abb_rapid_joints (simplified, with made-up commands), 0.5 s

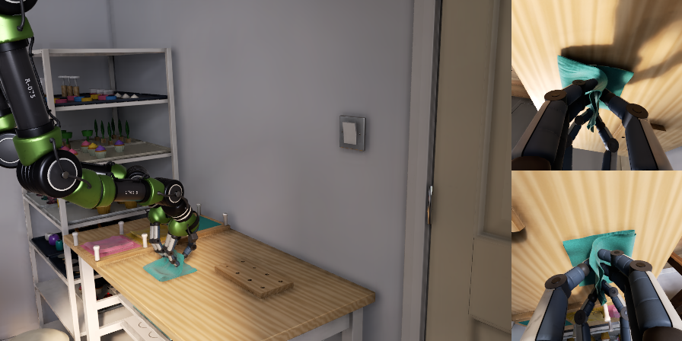R joints -16 4 72 0 -39 -155, 510 -58 826, -7 25 -96, -100 4 8, 0, tips 0 -6 146, 12 10 147, -12 7 148. L joints -22 7 69 -5 -39 -148, 512 16 827, -8 -25 -96, 100 2 -8, 0, tips 0 6 146, 12 -7 147, -12 -7 148. Torso joints 793. Base. Camera -136 -1302 1383, 59 78 -21, 80 -61 -3
T_ROB_R: MoveAbsJ [-16.2,4.2,72.4,-0.3,-39.0,-155.4], v10, fine, tool0;
T_ROB_R: g_MoveTo 0.0;
T_ROB_R: Set_thumb [0.0,-6.3,146.3];
T_ROB_R: Set_index [11.5,9.7,147.0];
T_ROB_R: Set_middle [-11.5,7.0,147.7];
T_ROB_L: MoveAbsJ [-21.8,6.8,69.5,-4.8,-38.8,-148.2], v10, fine, tool0;
T_ROB_L: g_MoveTo 0.0;
T_ROB_L: Set_thumb [0.0,5.7,146.3];
T_ROB_L: Set_index [11.5,-6.8,147.0];
T_ROB_L: Set_middle [-11.5,-6.6,147.8];
Set_torso [792.7];
Set_base [0.0,0.0,0.0];

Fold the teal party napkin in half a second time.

T_ROB_R: MoveAbsJ [-15.8,5.6,70.2,0.5,-38.7,-156.2], v20, fine, tool0;
T_ROB_R: Set_thumb [0.0,4.6,141.3];
T_ROB_R: Set_index [11.5,1.9,144.1];
T_ROB_R: Set_middle [-11.5,-2.4,143.8];
T_ROB_L: MoveAbsJ [-21.2,7.9,67.3,-3.7,-37.8,-149.2], v20, fine, tool0;
T_ROB_L: Set_thumb [0.0,-6.0,140.5];
T_ROB_L: Set_index [11.5,1.7,143.2];
T_ROB_L: Set_middle [-11.5,3.2,144.0];
